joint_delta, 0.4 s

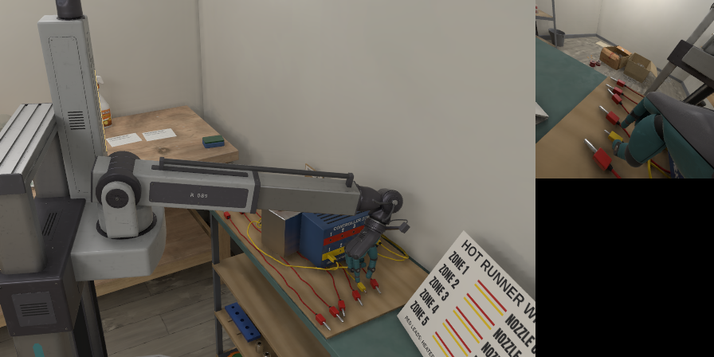R joints 1 82 267 -24 -113 161, 703 -102 902, 8 -22 -97, -94 -34 0, 8, tips 15 28 122, 15 67 123, 6 36 87, -8 31 78, -18 32 70. Torso joints 704. Base. Camera 249 -1257 1884, 13 87 -48, 99 -14 1

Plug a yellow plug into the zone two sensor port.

R501493502503505507499t500500500i500501500m500500500r500500499l500500501 B500500500
